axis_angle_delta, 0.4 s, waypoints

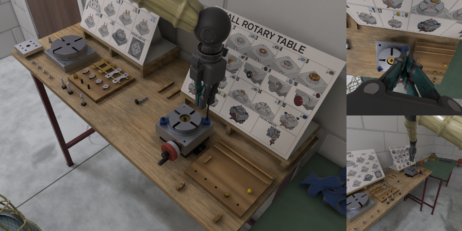R 740 -586 1042, 0 0 -100, -24 -97 0, 4. Base. Camera 181 -946 1650, 53 45 -71, 65 -76 0

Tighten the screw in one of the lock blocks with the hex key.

position: 0.2 0.4 -0.1; rotation: 0.02 0.02 -1.00 17.5; gripper: 0.0
base: 0.0 0.0 0.0
